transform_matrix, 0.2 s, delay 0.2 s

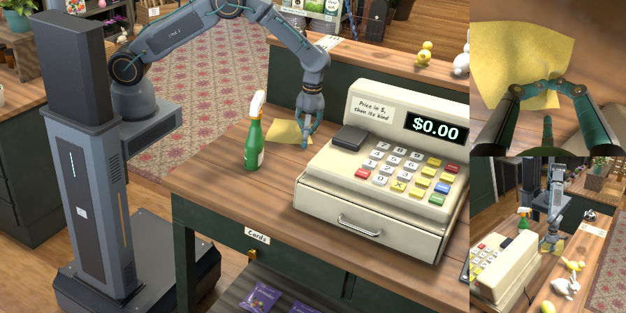R 303 -534 15, 0 0 -100, -15 -99 0, 52, tips 0 -7 146, 7 4 146, -76 44 144. Camera -1005 -1077 826, 71 44 -55, 55 -84 3
matrix: 0.989 -0.150 0.001 0.303 -0.150 -0.989 -0.003 -0.534 0.001 0.002 -1.000 0.015; gripper: 0.052; thumb: 0.000 -0.007 0.146; index: 0.007 0.004 0.146; middle: -0.076 0.044 0.144

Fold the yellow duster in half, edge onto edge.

matrix: 0.987 -0.159 0.000 0.301 -0.159 -0.987 -0.001 -0.527 0.000 0.001 -1.000 0.033; gripper: 0.050; thumb: 0.000 -0.006 0.145; index: 0.005 0.003 0.146
